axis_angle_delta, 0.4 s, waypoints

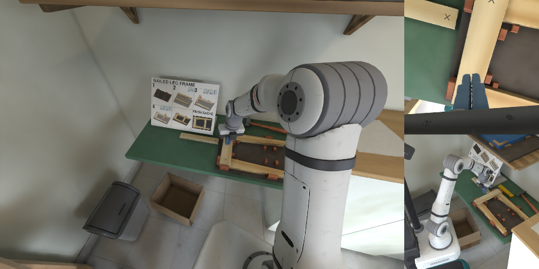R 481 309 930, 6 5 -100, 58 -81 0, 2. Base. Head 29 47. Camera -7 189 1508, 60 33 -73, 49 -87 0

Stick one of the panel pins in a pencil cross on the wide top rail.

position: -5.1 -1.7 -1.7; rotation: -0.11 0.18 0.98 3.0; gripper: 0.0
base: 0.0 0.0 0.0
head: 0.1 0.0
